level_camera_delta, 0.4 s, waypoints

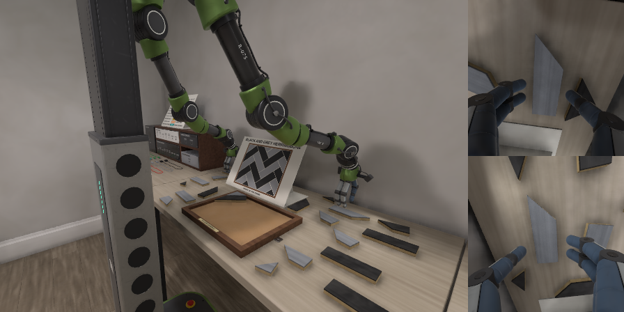R 451 370 831, -1 100 0, -80 -1 -60, 60, tips 0 -39 145, 12 39 146, -12 39 146. L -13 394 1394, -3 100 -3, 75 4 66, 60, tips 0 39 145, 12 -38 146, -12 -38 146. Base. Camera 1235, 0 21 98, 100 1 0

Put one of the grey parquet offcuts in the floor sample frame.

R500500500500500500501t500500500i500500500m500500500 L500518501502500498501t500500500i500500500m500500500 B500500500
